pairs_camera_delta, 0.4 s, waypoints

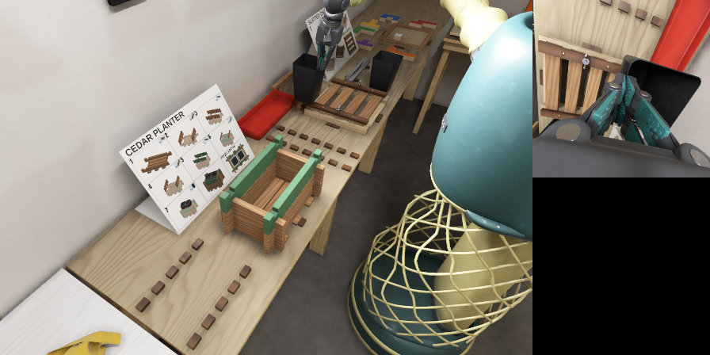R 216 -434 1294, -8 67 74, -86 -42 29, 2. Camera 854, 0 -71 -71

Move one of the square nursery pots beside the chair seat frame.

position x=+8 y=+78 z=-42 rotation rx=-0.6 ry=+0.6 rz=+0.6 grip=-2
